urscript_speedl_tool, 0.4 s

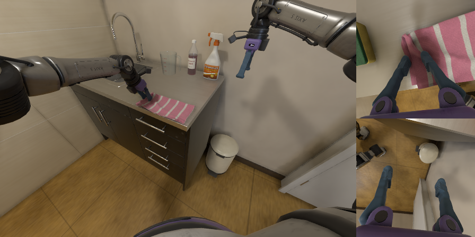R 288 190 529, 0 100 0, 58 0 82, 99. L -169 335 551, 23 90 37, 86 0 -51, 26. Camera 1264, 0 66 75, 100 0 0

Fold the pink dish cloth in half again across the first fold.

speedl(in_tool([0.000, 0.000, 0.000, 0.00, 0.00, 0.00]), a=5) # right
rq_move(2) # right
speedl(in_tool([-0.001, 0.019, 0.001, 0.01, -0.01, 0.00]), a=5) # left
rq_move(231) # left
